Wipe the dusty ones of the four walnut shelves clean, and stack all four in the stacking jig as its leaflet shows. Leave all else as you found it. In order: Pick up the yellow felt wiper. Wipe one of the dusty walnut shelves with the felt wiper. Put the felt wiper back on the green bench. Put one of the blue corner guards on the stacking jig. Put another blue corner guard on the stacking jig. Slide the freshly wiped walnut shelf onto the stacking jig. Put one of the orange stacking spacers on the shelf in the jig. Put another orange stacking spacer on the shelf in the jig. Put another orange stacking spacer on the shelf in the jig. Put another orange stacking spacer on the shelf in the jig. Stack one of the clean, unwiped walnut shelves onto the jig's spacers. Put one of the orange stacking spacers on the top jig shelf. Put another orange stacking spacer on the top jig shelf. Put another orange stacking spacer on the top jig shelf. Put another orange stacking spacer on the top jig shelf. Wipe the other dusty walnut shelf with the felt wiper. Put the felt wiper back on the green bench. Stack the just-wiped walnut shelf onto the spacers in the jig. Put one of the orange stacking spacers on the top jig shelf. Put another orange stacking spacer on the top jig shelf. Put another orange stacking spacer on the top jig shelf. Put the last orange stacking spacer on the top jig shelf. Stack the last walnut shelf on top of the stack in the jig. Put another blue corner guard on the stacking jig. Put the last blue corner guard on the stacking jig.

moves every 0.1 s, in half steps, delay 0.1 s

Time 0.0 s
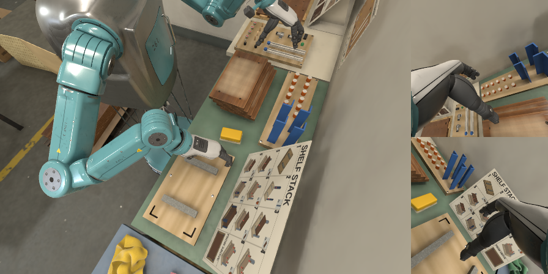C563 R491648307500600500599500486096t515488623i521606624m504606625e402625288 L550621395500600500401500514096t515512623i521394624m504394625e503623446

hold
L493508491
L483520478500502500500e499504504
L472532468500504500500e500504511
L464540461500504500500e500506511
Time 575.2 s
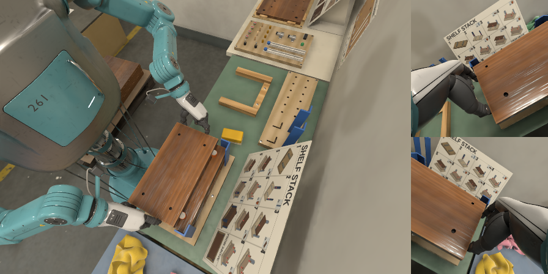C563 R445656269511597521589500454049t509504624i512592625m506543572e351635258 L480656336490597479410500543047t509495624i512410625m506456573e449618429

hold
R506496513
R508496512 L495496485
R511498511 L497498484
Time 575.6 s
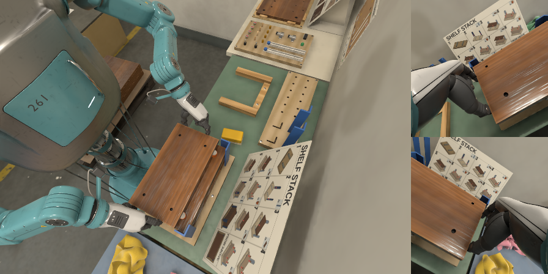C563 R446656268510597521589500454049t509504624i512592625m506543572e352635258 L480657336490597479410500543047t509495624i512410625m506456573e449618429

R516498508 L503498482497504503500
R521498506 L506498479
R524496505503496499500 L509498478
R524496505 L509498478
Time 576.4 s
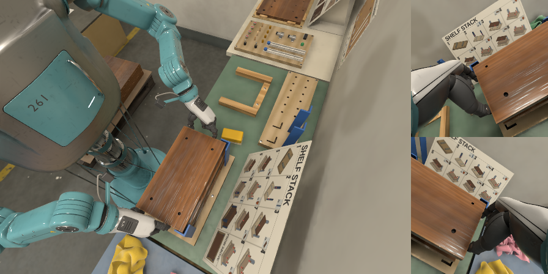C563 R452657265510597521589501454049t509504624i512592625m506543572e357635257 L486657333489597479410499543047t509495624i512410625m506456573e451618425

R508496512503498499500 L496496483
hold
hold
hold
R505498515
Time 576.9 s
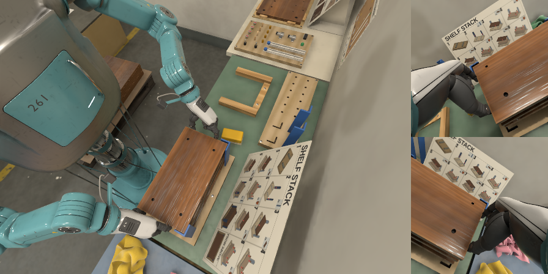C563 R453657265510597521589501454049t509504624i512592625m506543572e358634257 L487657333489597479410499543047t509495624i512410625m506456573e452618424

L490498488
R505500515 L492500486496506500500
R503500514 L492502486
R503500516 L492502486
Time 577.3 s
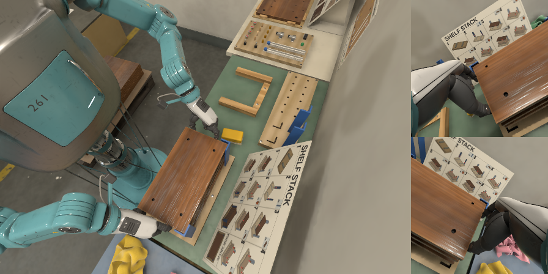C563 R453658265510597521589501454049t509504624i512592625m506543572e358635257 L487658332489597479410499544047t509495624i512410625m506456573e452618425

R505500515501496496500
L490498488
hold
hold
R501498509 L494498493
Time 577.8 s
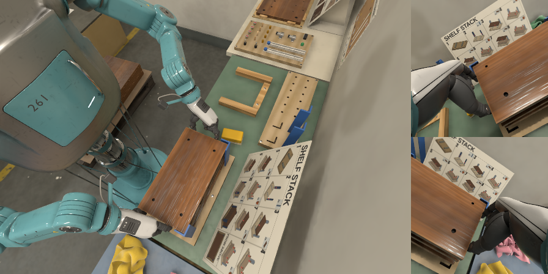C563 R453658265510597520589500454049t509504624i512592625m506543572e357635257 L487658332489597479410499544047t509495624i512410625m506456573e452618425

R499498502 L496500500
R497498497 L498500506
R495500492 L500498511498502499500
R493500489 L505500515
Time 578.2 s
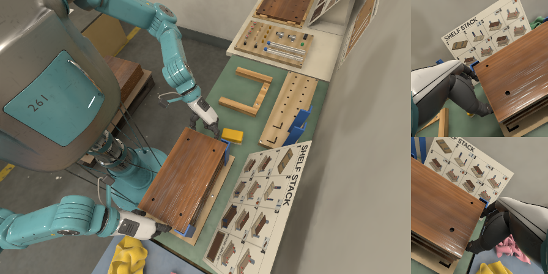C563 R452658264511597521589500455049t514504624i514592626m506543572e356634256 L488658334489597478411500545047t514495624i515411625m506456573e451617427

R490500486 L507500515
R474498484 L509496516t501500500i500499500m500500501
R456496481 L504490517
R509500504 L497502497
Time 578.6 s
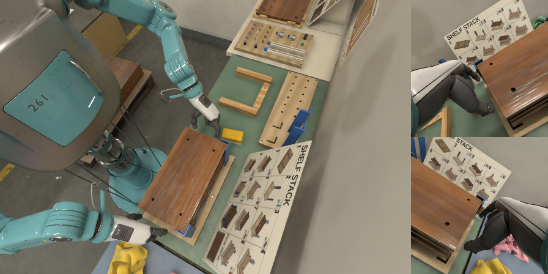C563 R447658260511597521589500455049t515504624i515592626m506543572e350633254 L489657337489597477411500545047t515495624i515411625m506456574e451616430

hold
hold
hold
hold
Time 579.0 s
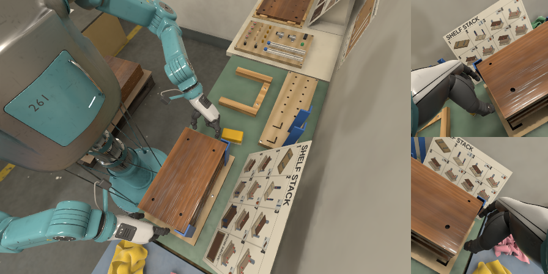C563 R451658262511597522589500455049t515504624i515592626m506543572e354634255 L489658336489597477411500545047t515495624i515411625m506456574e451617429

R483498489 L502498507
R465496480499502502500 L507496515
R436494482 L506486524
R416498491504500501500 L505476527503498499500
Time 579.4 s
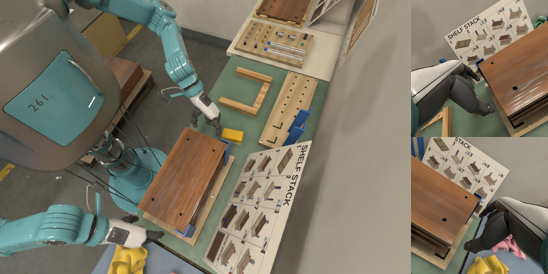C563 R443657259510597521589501454049t515504624i515592626m506543572e347632253 L490657339489597478411500545047t515495624i515411625m506456574e451615431

R407506503508498501500 L505474527504496500500
R408516512513496501500 L507478526505494498500
R410518517513494501500 L512482526508494497500
R412516518513494501500 L515484529510492497500
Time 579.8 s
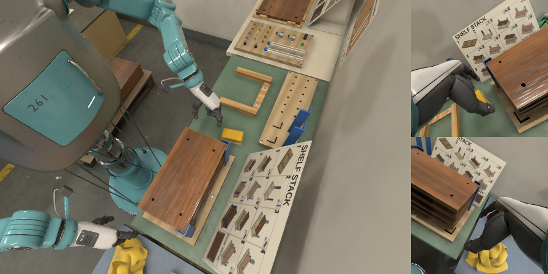C563 R426659261510596528590503456049t515504624i515592626m506543572e331629252 L491653344491598480409500542047t515495624i515411625m506456574e451612434

R413516516513494501500 L516484530512490496500
R413520514514494503500 L518488531512490496500
R421532511514494503500 L517488528510492495500
R433546509512494502500 L515486529510492495500
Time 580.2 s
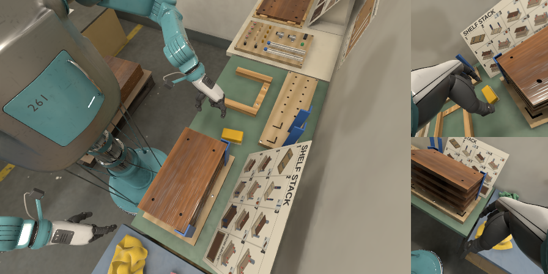C563 R405664265507592538592508462049t515504624i515592626m506543572e306615253 L495649351495599488406499535047t515495624i515411625m506456574e453609436

R445566509512494502500 L513486528512490496500
R456582509512494502500 L513486528512490496500
R466584504512494502500 L513486527510492495500
R473574503509494504500 L514488525510494497500
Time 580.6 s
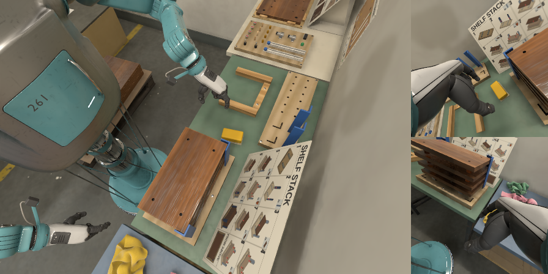C563 R395680267504588546593513467049t515504624i515592626m506543572e302610253 L498646358499600496404500529047t515495624i515411625m506456574e454607437

R478556502507496503500 L510490519507494498500
R482538502506496502500 L508494514505496498500
R489520500 L503496508
hold
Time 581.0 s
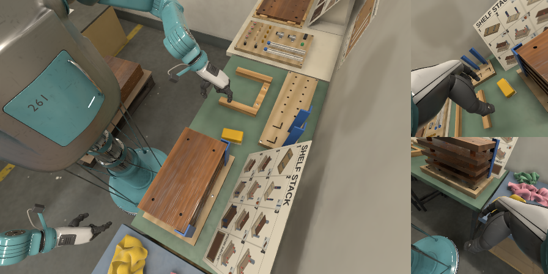C563 R391688267502587550594516470049t515504624i515592626m506543572e304610250 L500645361500600500404500526047t515495624i515411625m506456574e454606438

L500500500
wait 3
R501500503
hold
hold
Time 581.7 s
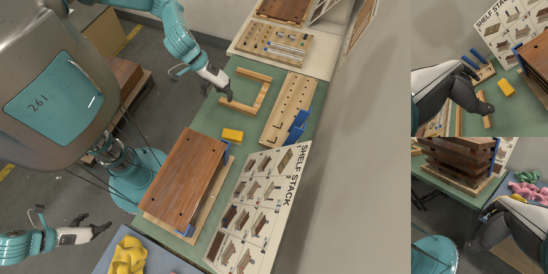C563 R391688267501587550594516470049t515504624i515592626m506543572e304610250 L500645361500600500404500526047t515495624i515411625m506456574e454606438

hold
Lt500501500i500499500
Lt500505500i501497500m500499509
Lt500508500i503489500m499491531
Lt500512500i505489500m498463547
Lt501507500i505489499m498441538
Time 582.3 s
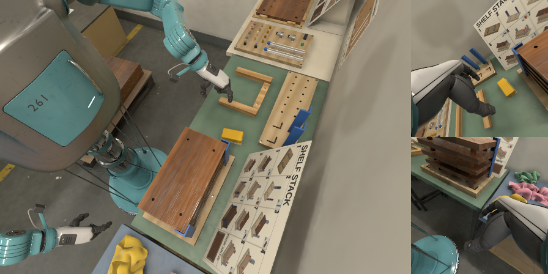C563 R391688267501587550594516470049t515504624i515592626m506543572e304610250 L500645361500600500404500526059t515502624i517402625m505453597e454606438

Lt500507499m499449517
Lt500505498i501497499
Lm500490499
hold
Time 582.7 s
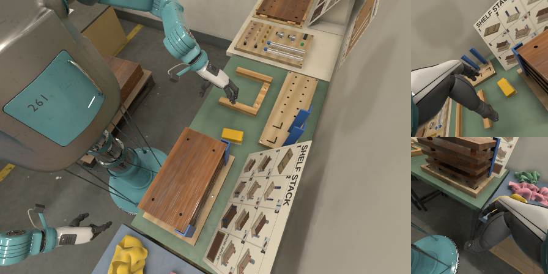C563 R391688267501587550594516470049t515504624i515592626m506543572e304610250 L500645361500600500404500526096t515510623i521396625m504396625e454606438

Lt500501500
Lt500500501
B501502498
Lt500499500 B505509486
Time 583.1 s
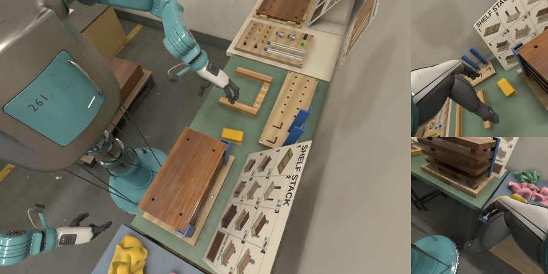C563 R391688267501587550594516470049t515504624i515592626m506543572e304610251 L500645361500600500404500526096t515512623i521398625m504394625e455606438

Lt499500500 B511519468
R503498503 Lt500501500 B517528453
R505498504500500500500 B520532447
R502500501 B519530451
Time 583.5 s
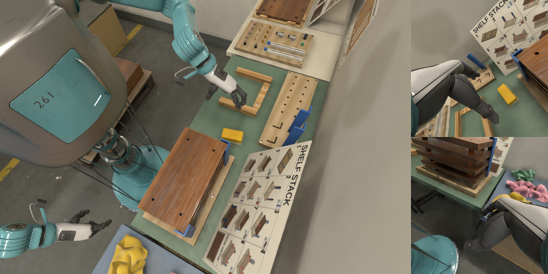C563 R392688272507587550590516460049t515504624i515592626m506543572e303610267 L509645353500600500407500537096t515512623i521398625m504394625e476606433

B514522464
B506511483
hold
Lt500499500
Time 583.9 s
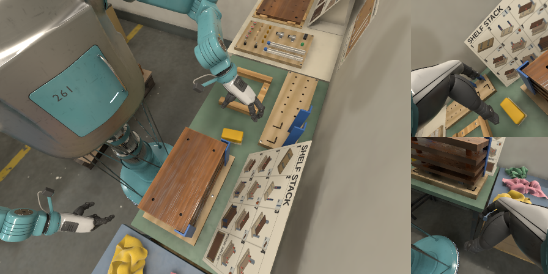C563 R393688275511587549586516452049t515504624i515592626m506543572e304610276 L518645345500600500411500545096t515513623i521398625m504393625e488606429

hold
hold
hold
hold
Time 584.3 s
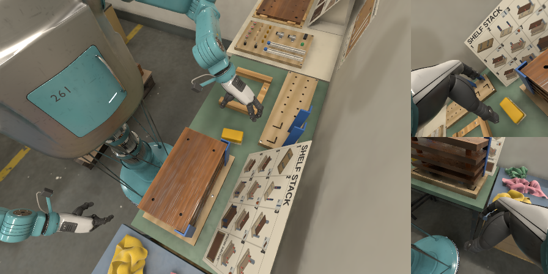C563 R393688275511587549586516452049t515504624i515592626m506543572e303610275 L517645345500600500411500545096t515512623i521398625m504393625e487606430

Lt500501500
hold
hold
hold
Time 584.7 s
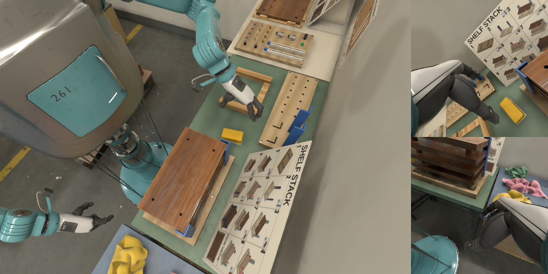C563 R393688275511587549586516452049t515504624i515592626m506543572e303610275 L517645345500600500411500545096t515513623i521398625m504393625e487606430

L516500497t500496501i500503500m500505500
L536502495t500490501i500508500m500510500
L559502490t500489501i500509500m500512500
L574502490t500487500m500512500
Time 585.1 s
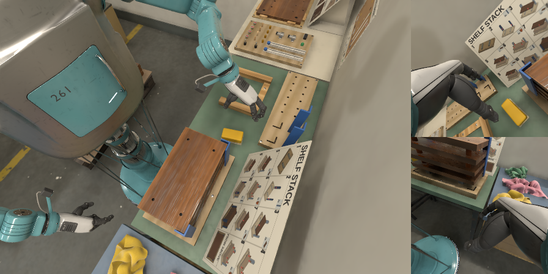C563 R393688275511587549586516452049t515504624i515592626m506543572e303610275 L521645345500600500411500545092t515508624i521403627m504399625e488606429

L578502491t500487500i500508499m500512500
L578504491t500487500i500509499m500512500
L578506491t500487500i500510500m500512500
L576506490t500488500i500512500m500512500
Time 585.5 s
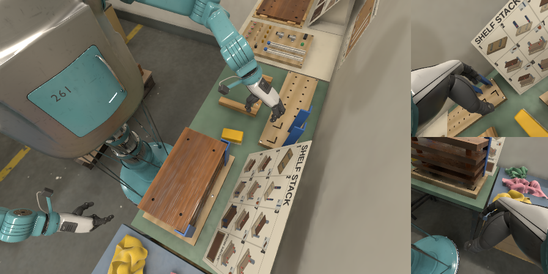C563 R393688275511587549586516452049t515504624i515592626m506543572e303610275 L539646343500600500411500545059t515490624i521415625m504416625e492605421

L575508488t500490500i500512500m500512500
L573508483t500491500i500512500m500512500
L571510482t500491500i500505500m500505500
L571510482t500498500i500505500m500505500
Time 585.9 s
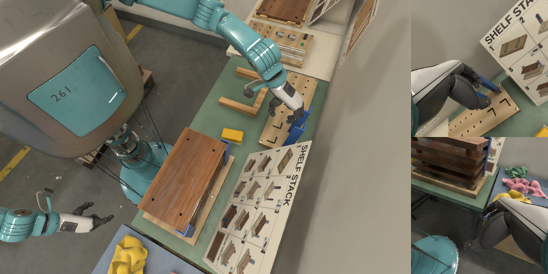C563 R393688275511587549586516452049t515504624i515592626m506543572e303610275 L555647340499600500411500545032t515477624i521430626m504431625e495604411

L567514481t500497500i500504500
L561516480t500499500i500502500m500501500
L548514486t500494499i500504499m500502499
L535510492t500499500i500501500m500501500
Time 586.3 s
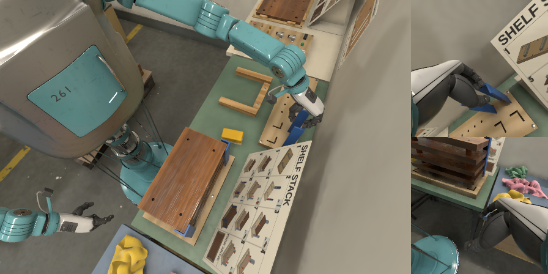C563 R393688275511587549586516452049t515504624i515592626m506543572e303610275 L569650336499600500411499545025t515473624i521434625m504434625e497601399

L519506496t500497499i500503499m500502499
L504502500500500500500t500501500i500499500m500500501
Lm500499500
hold
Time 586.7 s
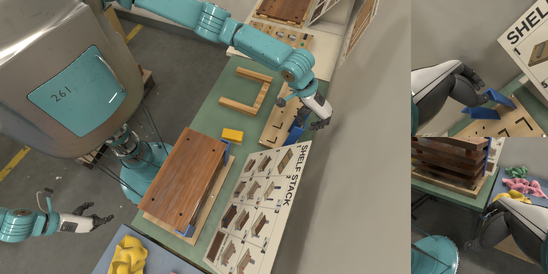C563 R393688275511587549586516452049t515504624i515592626m506543572e303610275 L572652335499600500411499545021t515471624i521435625m504435625e497600396

hold
L502506501
L502514501
L501518498
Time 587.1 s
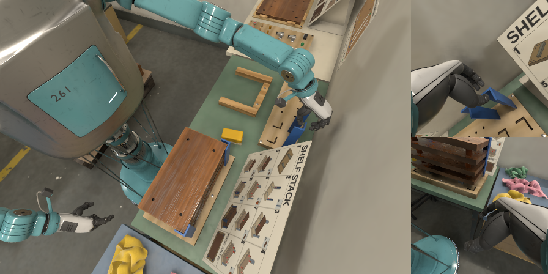C563 R393688275511587549586516452049t515504624i515592626m506543572e303610275 L572653335499600500411500545023t515472624i521434625m504434625e497601396

L500520500
L500518500
L500514500
hold
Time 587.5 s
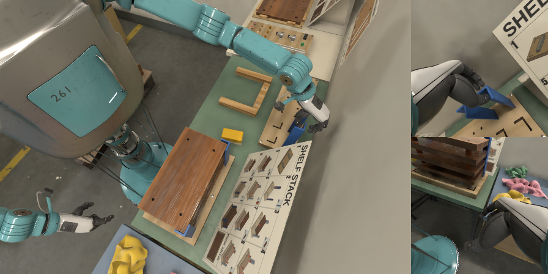C563 R393688275511587549586516452049t515504624i515592626m506543572e303610275 L572656335499600500411500545023t515472624i521434625m504434625e497602394

L498502499
hold
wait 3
Lt500496500i500504500m500504500
hold
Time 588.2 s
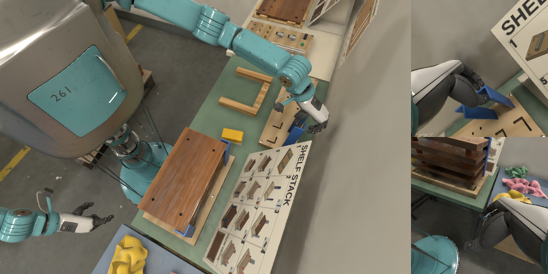C563 R393688275511587549586516452049t515504624i515592626m506543572e303610275 L572657335500600500411500545022t515472624i521435625m504434625e497602395

Li500504500m500504500
Lt500497500i500504500m500504500
Lt500497500i500504500m500504500
Li500504500m500505500
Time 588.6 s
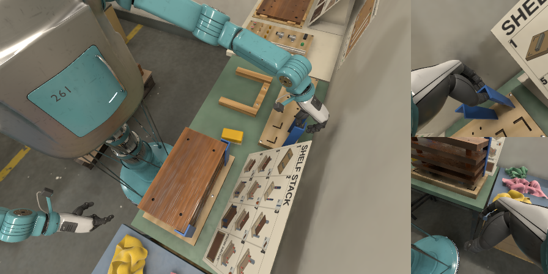C563 R393688275511587549586516452049t515504624i515592626m506543572e303610275 L572657335500600500411500545012t515467624i521440625m504440625e497602395

Lt500497500i500504500m500505500
Lt500497500i500504500m500505500
Lt500497500i500504500m500505500
Lt500497500i500505500m500504500
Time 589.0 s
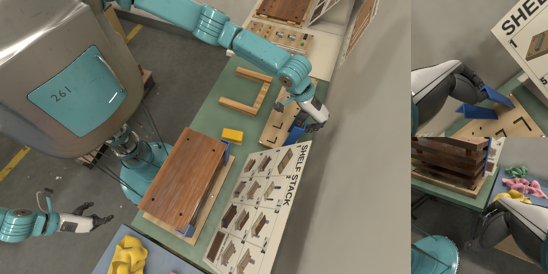C563 R393688275511587549586516452049t515504624i515592626m506543572e303610275 L572657335500600500411500545004t516464624i521445625m504446625e497602395

Lt500499500i500501500m500501500
Lt500495499i500502499m500501499
Lt501491497i500504498m500502498
Lt501490497i500505498m500503498
Lt501489497i500506498m501505498
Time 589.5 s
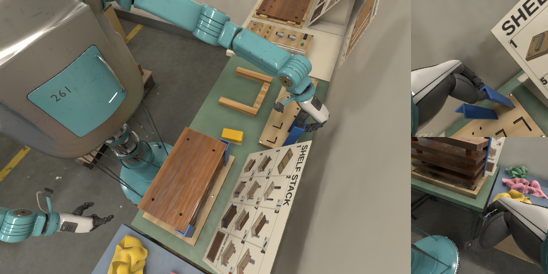C563 R393688275511587549586516452049t515504624i515592626m506543572e303610275 L572657335500600500411500545001t516462624i521447625m504447625e497602395

hold
hold
Lm500505498
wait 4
L499502502
hold
hold
hold
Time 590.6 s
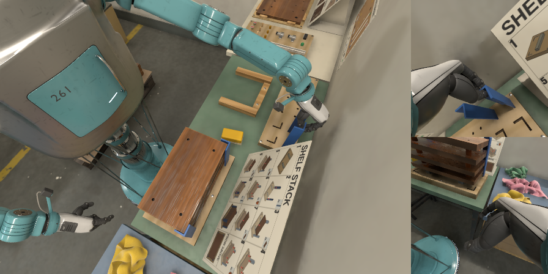C563 R393688275511587549586516452049t515504624i515592626m506543572e303610275 L572657335500600500411500545001t516462624i522447625m504447626e496602395

L500498500
L500494500
L502488501
L503482499
L500480500
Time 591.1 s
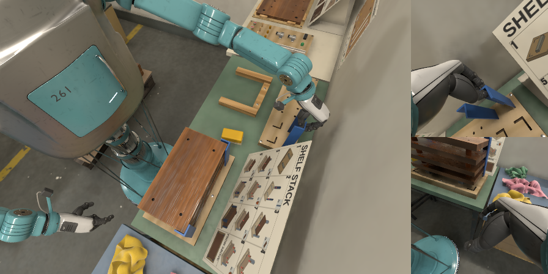C563 R393688275511587549586516452049t515504624i515592626m506543572e303610275 L572654335500600500411500545001t516462624i522447625m504447626e497601395

L500478500
L500476500
L500474500
L494474504
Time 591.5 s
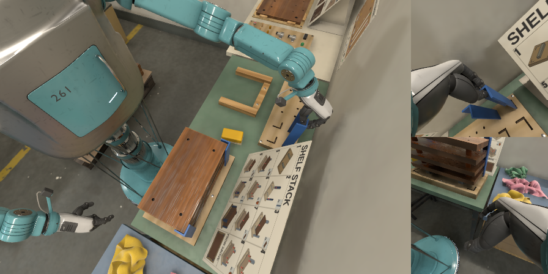C563 R393688275511587549586516452049t515504624i515592626m506543572e303610275 L572650335500600500411500545000t516462624i522447625m504447626e498600397

L486474508e505494527
L481480512
L480486514
L486494508
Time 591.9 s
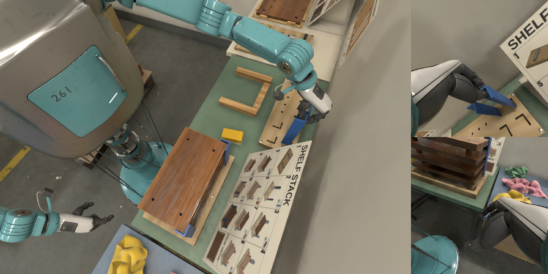C563 R393688275511587549586516452049t515504624i515592626m506543572e303610275 L568645338500600500411500545000t516462624i522447625m504447626e498600403

L495498502
hold
hold
L481498506500508500500
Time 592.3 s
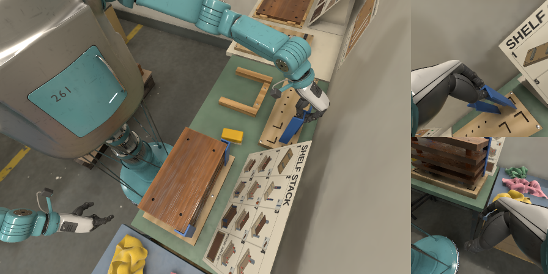C563 R393688275511587549586516452049t515504624i515592626m506543572e303610275 L568645338500600500411500545000t516462624i522447625m504447626e498600404

L459498512500518500500
L440500524500528500500
L425500527500534500500
L415498527499536502500
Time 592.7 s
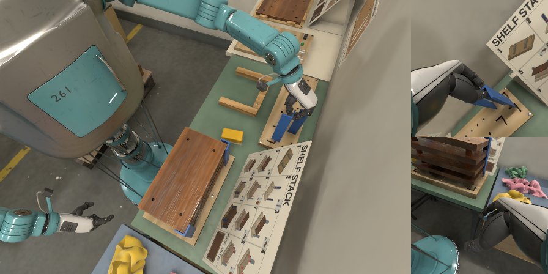C563 R393688275511586549586516452049t515504624i515592626m506543572e303610275 L556645342500600500420500560000t516462624i522447625m504447626e495601416

L411496526499538502500
L415496527499538502500
L417496526499538502500
L414496523499536502500
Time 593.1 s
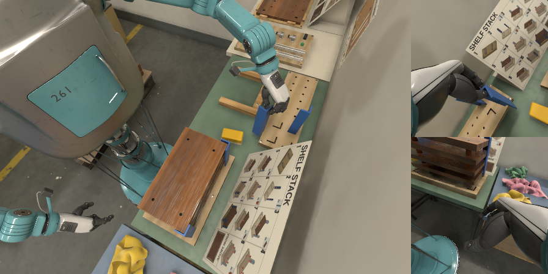C563 R393688275511586549586516452049t515504624i515592626m506543572e303610275 L538644348500600500440500580000t516462624i522447625m504447626e491599432

L410498522500536500500e482466558
L410500523501534503500
L410500528501532503500
L408498527499532502500
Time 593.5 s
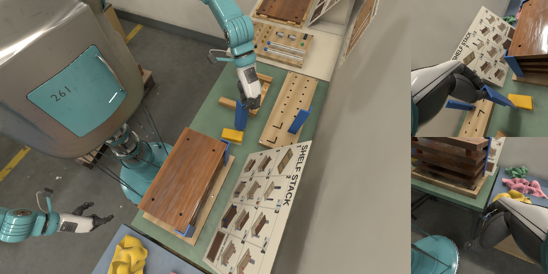C563 R393688275511586549586516452049t515504624i515592626m506543572e303610275 L519644353500600500461500592000t516462624i522447625m504447626e487592444

L409496525499532502500
L411496526499530502500
L413500527499530502500
L411504526499532502500
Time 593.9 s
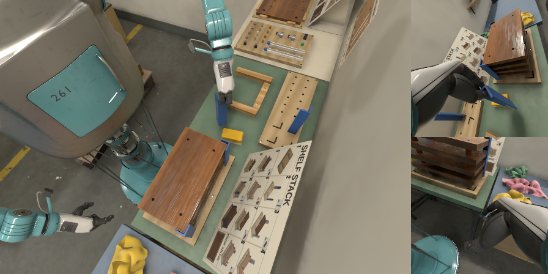C563 R393688275511586549586516452049t515504624i515592626m506543572e303610275 L500643358500600500483500598000t516462624i522447625m504447626e483582452

L407506525502532501500
L410504511502530501500
L417500492499530502500
L423502473499530502500
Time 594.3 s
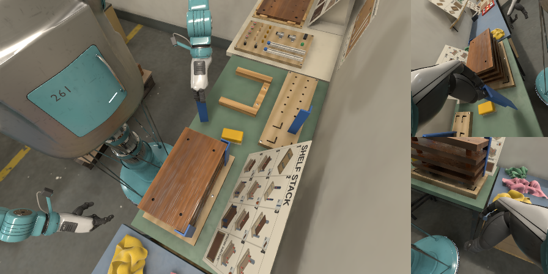C563 R393688275511587549586516452049t515504624i515592626m506543572e303610275 L481644361500600500505500600000t516462624i522447625m504447626e482579454

L427504455500532500500
L428506441500532500500
L432506431500530500500
L437504425501524503500
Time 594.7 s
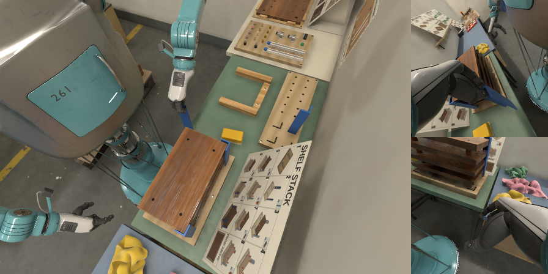C563 R393688275511587549586516452049t515504624i515592626m506543572e303610275 L465645349500600500528500596000t516462624i522447625m504447626e484598443

L441502420501516503500
L448500416500512500500
L455500416500510500500
L457502417499508502500
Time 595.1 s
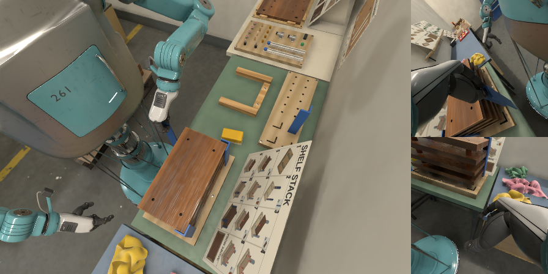C563 R393688275511587549586516452049t515504624i515592626m506543572e303610275 L454646332500600501538500592000t516462624i522447625m504447626e485614420

L454504418499506502500
L457502417500506500500
L460500414500508500500
L461500412499508502500
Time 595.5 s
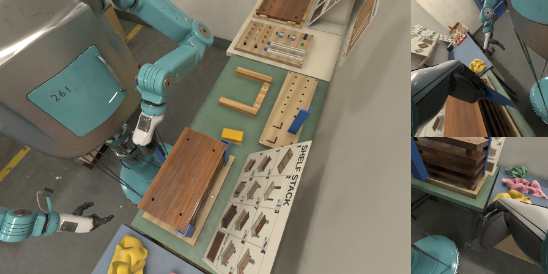C563 R393688275511587549586516452049t515504624i515592626m506543572e303610275 L445646314499600501543499590000t516462624i522447625m504447626e482621397

L461502412499508502500
L461502412497506501500
L460502414497506501500
L461502412500506500500
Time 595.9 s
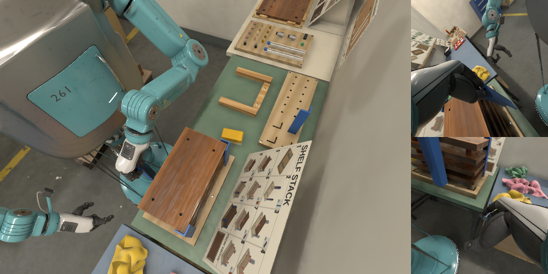C563 R393688275511587549586516452049t515504624i515592626m506543572e303610275 L436647295498600501548500588000t516462624i522447625m504447626e477621378

L461502410500506500500
L464502409
L472504417e473472430
L501506436e501464453
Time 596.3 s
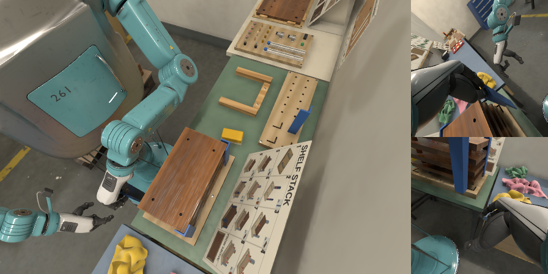C563 R393688275511587549586516452049t515504624i515592626m506543572e303610275 L429648276498600502550499586000t516462624i522447625m504447626e469616360

L531508458497500501500e519462477
L545506477e528468494
L541504488e522480500
L524502494
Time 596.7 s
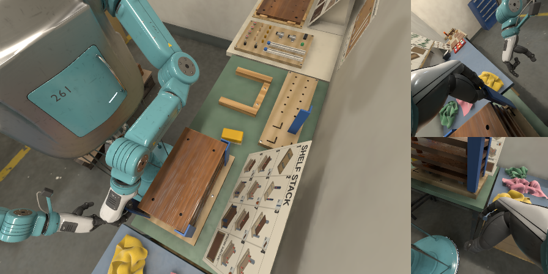C563 R393688275511587549586516452049t515504624i515592626m506543572e303610275 L436649270498600501550500586000t516462624i522447625m504447626e474610356

L507500498
Lt502489496i499507497m500504498
hold
L502500501
